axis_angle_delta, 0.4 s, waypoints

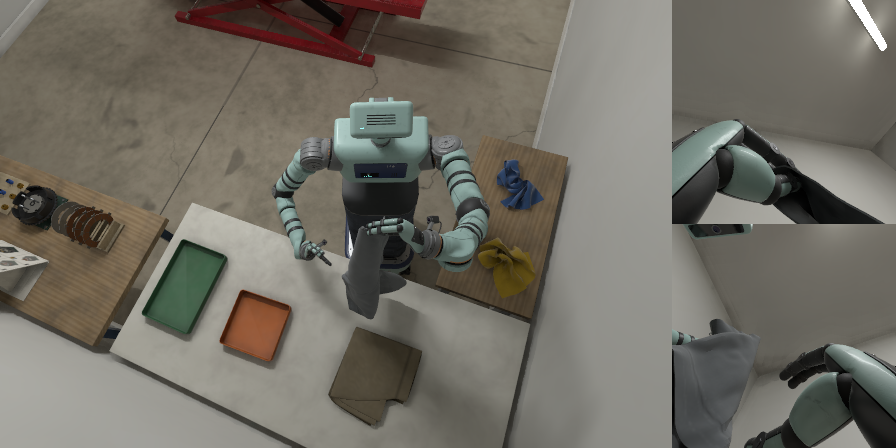R 415 -192 302, 60 73 34, -21 -26 94, 64, tips 13 1 105, 17 77 106, 3 78 105. L 486 -22 802, -8 -98 -17, 2 17 -99, 0, tips 13 -36 104, 18 -41 105, 3 -37 105. Base. Camera 770 -8 1580, -35 -11 -93, -5 99 -10

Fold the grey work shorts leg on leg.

right position: 0.1 0.0 0.0; gripper: 6.4; thumb: 0.0 0.0 0.0; index: 0.0 0.0 0.0; middle: 0.0 0.0 0.0
left position: 0.0 0.0 0.1; rotation: -0.67 0.53 0.53 0.3; thumb: 0.5 -3.2 -2.0; index: -0.2 2.1 -1.3; middle: 0.2 1.0 -0.7
base: 0.0 0.0 0.0
